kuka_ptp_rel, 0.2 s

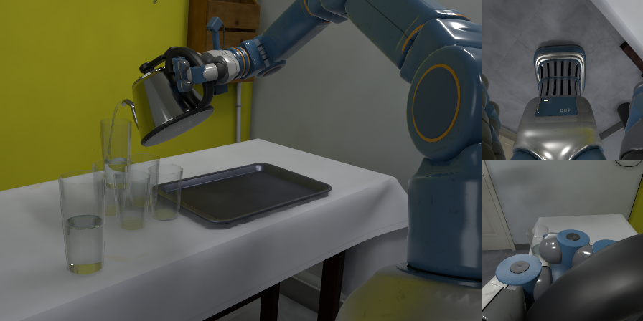R joints 77 43 13 60 56 99 -28, 376 -582 268, 71 70 -14, 69 -72 -9, 0, tips 0 9 94, 17 -7 102, -18 -8 103. L joints -38 46 -13 56 -8 88 119, 515 -47 361, 0 0 -100, 0 -100 0, 115, tips 0 72 116, 15 -71 117, -15 -71 117. Torso joints 130. Camera 276 328 387, -2 -96 -28, -100 0 5

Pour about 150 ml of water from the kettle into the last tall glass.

; hold
